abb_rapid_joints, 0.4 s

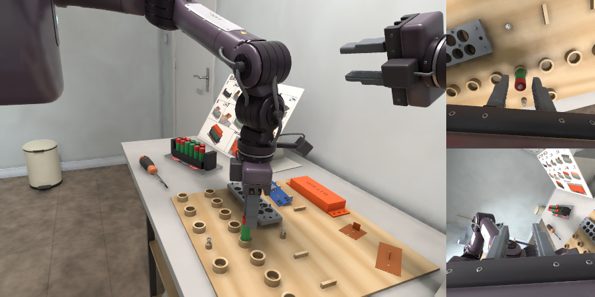R joints 83 68 -94 86 -10 71 134, 544 -200 368, 0 100 -8, 43 -8 -90, 36. L joints 86 -13 -112 68 -69 4 -37, 428 -122 75, 0 0 -100, -50 -87 0, 36. Torso joints 838. Base. Camera 118 -520 389, 49 81 -34, 86 -50 5
T_ROB_R: MoveAbsJ [82.9,67.9,-94.1,85.9,-10.2,70.7,133.7], vmax, fine, tool0;
T_ROB_R: g_MoveTo 35.8;
T_ROB_L: MoveAbsJ [86.3,-13.0,-112.4,68.5,-68.6,4.2,-37.0], vmax, fine, tool0;
T_ROB_L: g_MoveTo 35.8;
Set_torso [838.3];
Set_base [0.0,0.0,0.0];

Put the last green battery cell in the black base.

T_ROB_L: g_MoveTo 0.0;
Set_base [0.0,0.1,0.0];
